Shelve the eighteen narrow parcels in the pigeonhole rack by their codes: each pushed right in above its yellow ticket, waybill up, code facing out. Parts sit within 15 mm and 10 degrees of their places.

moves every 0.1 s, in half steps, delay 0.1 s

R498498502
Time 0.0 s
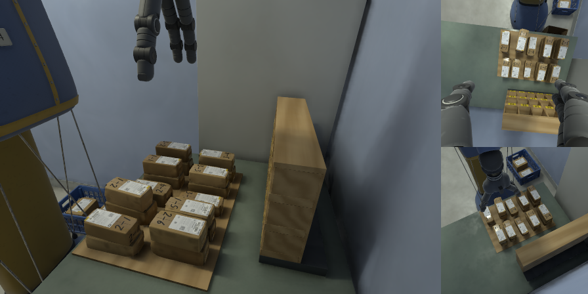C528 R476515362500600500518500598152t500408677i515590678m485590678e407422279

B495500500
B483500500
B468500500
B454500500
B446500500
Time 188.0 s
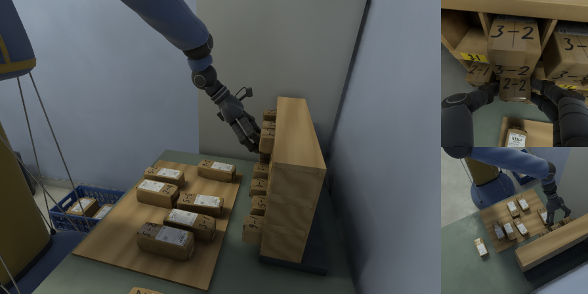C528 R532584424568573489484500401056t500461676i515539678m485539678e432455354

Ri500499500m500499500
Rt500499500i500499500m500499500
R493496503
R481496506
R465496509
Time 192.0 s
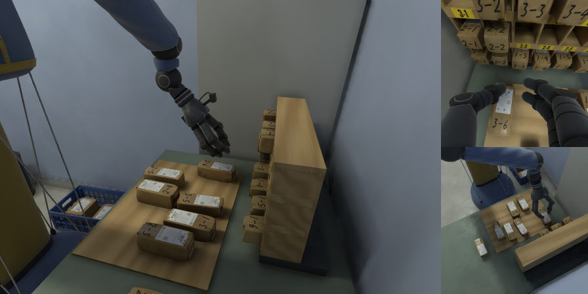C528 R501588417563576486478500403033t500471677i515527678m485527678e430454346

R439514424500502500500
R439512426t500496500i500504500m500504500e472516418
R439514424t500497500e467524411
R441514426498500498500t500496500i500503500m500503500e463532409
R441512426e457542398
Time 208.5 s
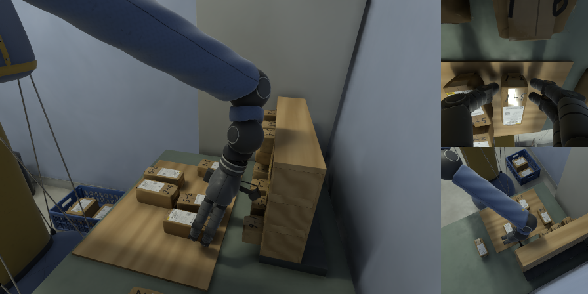C528 R493614359469595496474488404060t500458677i515540678m485541678e427477336

Rt500509500i500491500m500491500
Rt500502500i500498500m500498500
Rt500508499i500494499m500494499
Rt500514496i500489497m500489497
Rt500520495i500485497m500485497
Rt500517495i500486497m500486497
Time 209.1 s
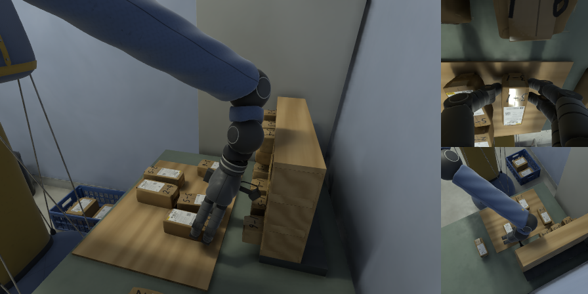C528 R493614359469595496474488404046t500465676i515534678m485534677e427477336

Rt500517495m500486497
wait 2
R496488503
R494478503
R494462501
R492450501
R492442501500502500500
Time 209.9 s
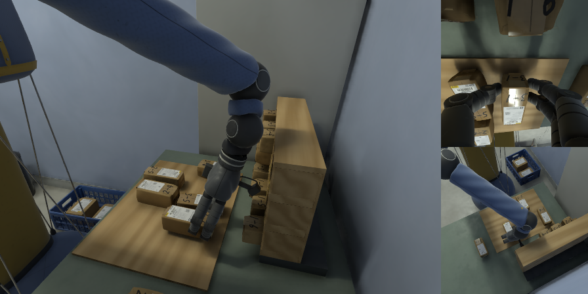C528 R492609359469595496474488404046t500465676i515533678m485534678e427474334

R489444504500506502500
R487450508500512502500e499470494
R486456515500520502500e499468496
R485464517500530500500e495482487
R486468521500536500500e491498475
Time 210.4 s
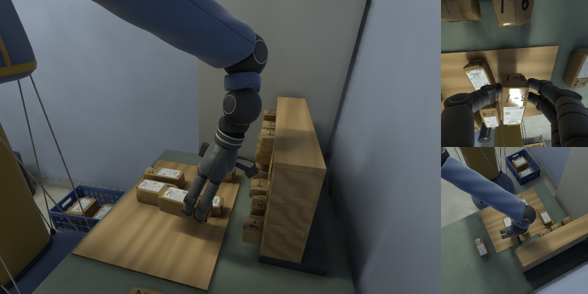C528 R490597361469595499463487408046t500465676i515533678m485534678e425464328

R484476521500538502500e489506474
R484476523500538502500e491500473
R486468525500538500500e489486472
R484466525500538500500e486488470
R482470524500538502500e486500468
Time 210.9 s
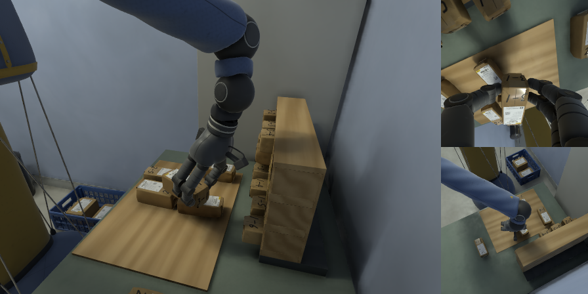C528 R487590367471595509434487426046t500465676i515533678m485534678e421460319

R482474524502538502500
R486472525502538500500
R490470524500538500500
R489476529500538502500
R492478532502538502500
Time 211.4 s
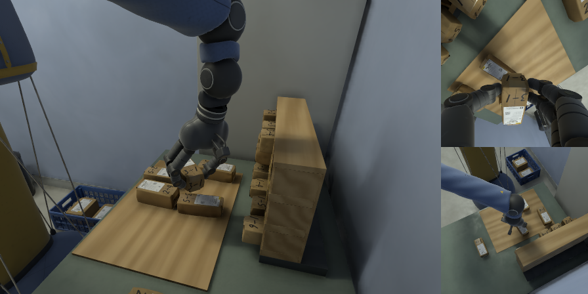C528 R483584373476595518413487452046t500465676i515533678m485534678e416460308

R492478532502538500500
R493478530500538500500
R494478532500538500500
R494478534502536500500
R494478534502536500500
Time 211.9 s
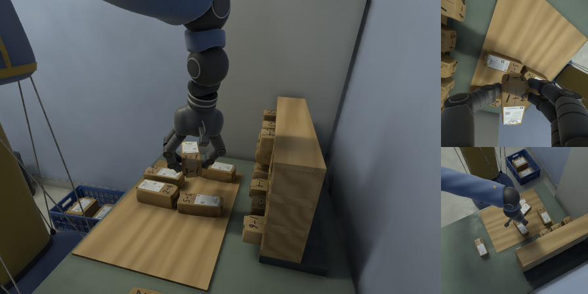C528 R482579381483595526402487485046t500465676i515533678m485534678e411464300

R494476532502538500500
R494478532500538500500
R494478532500538500500
R496480535502538500500e492510491
R499480537502538500500
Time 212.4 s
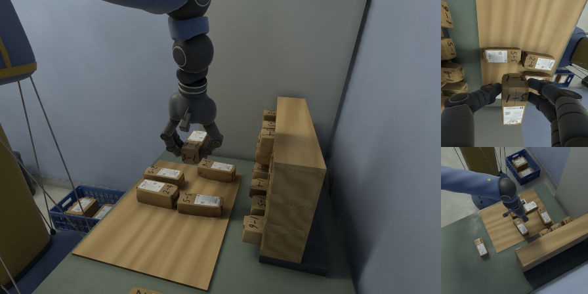C528 R481574389493595530403487519046t500465676i515533678m485534678e407467295

R504482542502538500500
R506488544500538500500
R510482545500536500500
R508482545500536500500
R507484546502538500500
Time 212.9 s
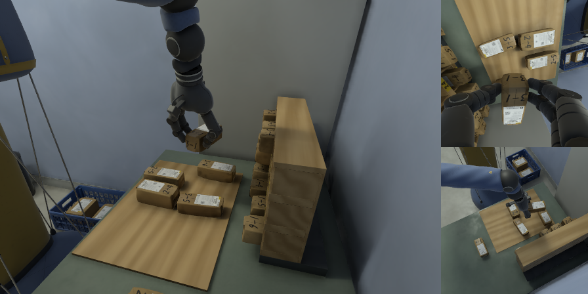C528 R483571399503595531413487547046t500465676i515533678m485534678e407470296

R507484546502538500500
R507484546500538498500
R509482547500538498500
R511484547500538500500
R513484548500536500500e523500534
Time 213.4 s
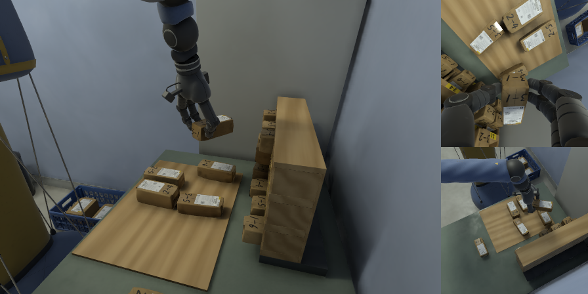C528 R486567411514595528437487577046t500465676i515533678m485534678e410472301

R518486552500536500500
R522486553500538498500
R524486554500538498500
R526490554500538498500
R527490556500538500500
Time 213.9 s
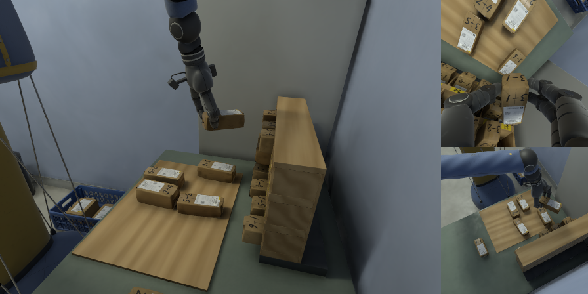C528 R492565424523595522466487593046t500465676i515533678m485534678e417472312

R527488556500538500500
R528486554500536498500e529482568
R532488551500534498500e530460572
R539490548501528496500e527466566
R546500540503524495500e520496561
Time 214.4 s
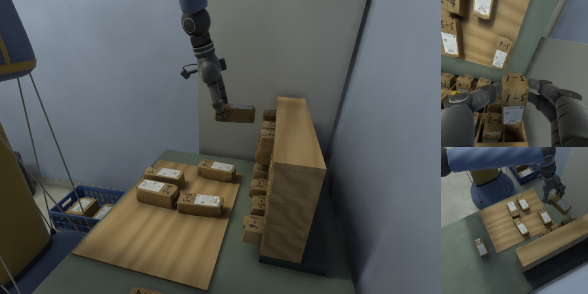C528 R501563437528595513498487599046t500465676i515533678m485534678e426468330

R553498535503522495500
R553496531503518495500
R535506526503512495500
R524498518501508496500
R510496508502504498500
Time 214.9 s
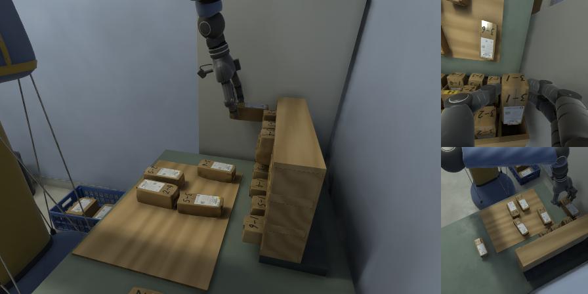C528 R513563445532594511514484598046t500465676i515533678m485534678e430468343

hold
hold
hold
R509498502500502498500
R519496505500504500500
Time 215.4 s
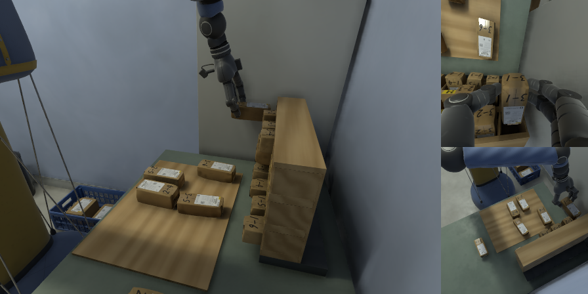C528 R514563445533594511514483597046t500465676i515533678m485534678e430468345

R533496504500506500500
R543496502500508500500
R549496499500508500500
R549496499500508500500
R547498499500508498500
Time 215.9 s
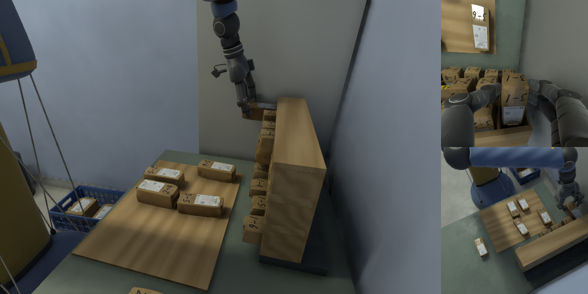C528 R525563445533594510521483596046t500465676i515533678m485534678e431469351

R544498498500506498500
R538500497500504498500
R532500496500504498500e503500526
R522502498e502500520
R514500499
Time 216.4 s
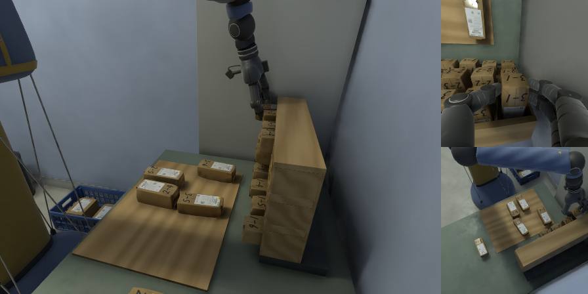C528 R536564444534594508525483595046t500466676i515533678m485534678e433469359

hold
R504500499
hold
R502500498
Rt500512497i500489498m500489498
Rt500504499i500496499m500496499
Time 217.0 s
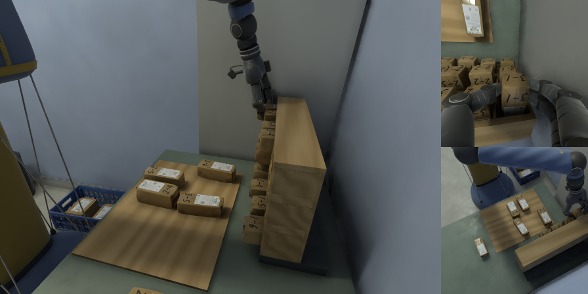C528 R537564444534594508526483595046t500466676i515534678m485534678e433468361

Rt500499500i500501500m500501500
Rt500498500i500502500m500502500
Rt500497500
Ri500501500
R500500498
R494500499
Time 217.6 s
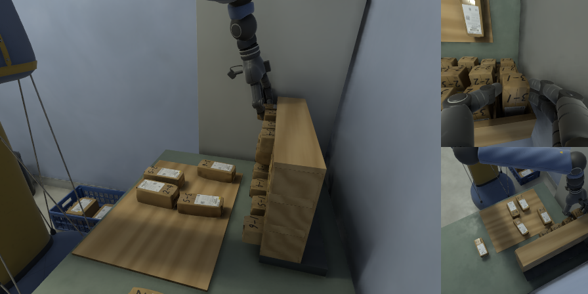C528 R537564444534594508526483595049t500465675i515536678m485537678e433468361

R484500501t500497501
R468500504
R457498510
R454496513
R456496514t500501500
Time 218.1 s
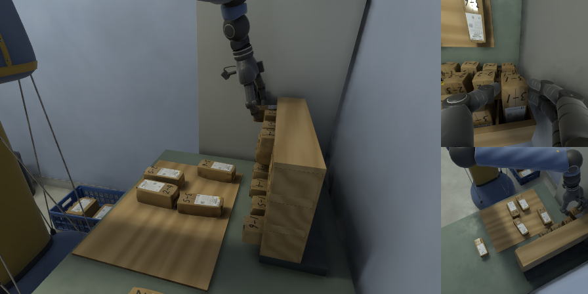C528 R531564445534594508525483595053t500461676i515537678m485537678e432469356

R465498511
R473498507t500503500i500497500m500496500
R484500501t500504499i500496499m500497499
R493502495496500499500t500503500i500497500m500497500
R496504489489500494500t500504500i500495500m500496500
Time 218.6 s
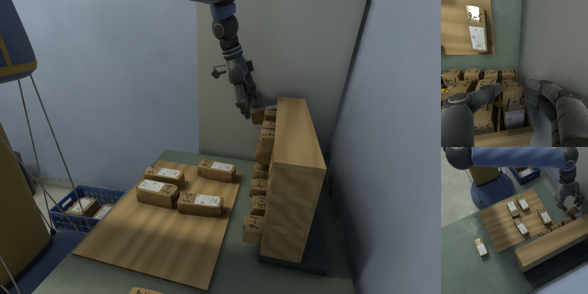C528 R524564446534594508525483595048t500464676i515535678m485535678e432470353

R496502489484498489500t500508501i500492501m500501501
R496504489479498488500t500501500i500499500m500499500
R496508489477498488500t500502499i500499499m500495499
R498508490480500490500m500493499e506488531
R499508492484500493500
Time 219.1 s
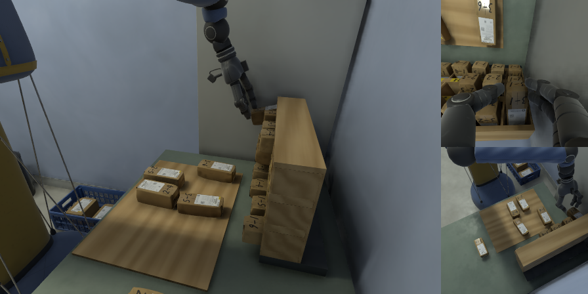C528 R523565443543590495522495598042t500469676i515530678m485537678e432467355

R504502497491500496500t500504499i500498499m500493499
R504500499t500505499m500493499
R509498496t500505499i500497500m500492499
R513498493t500506499i500497500m500491499
R515498493t500506499i500497500
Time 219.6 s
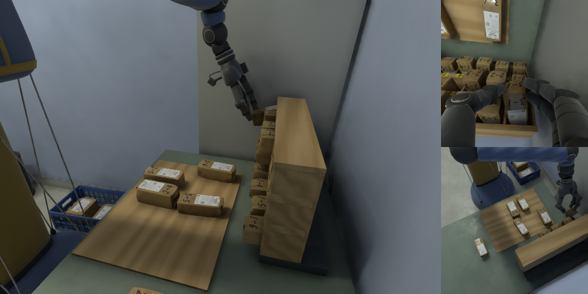C528 R525566441546588491522499598038t500471675i515527677m485534678e433465358

R515498493t500506499i500496499m500491499
R515498491t500506499i500496499m500490499
R513500492t500507498i500496499m500489498
Ri500496500m500487498
R509504494t500507498
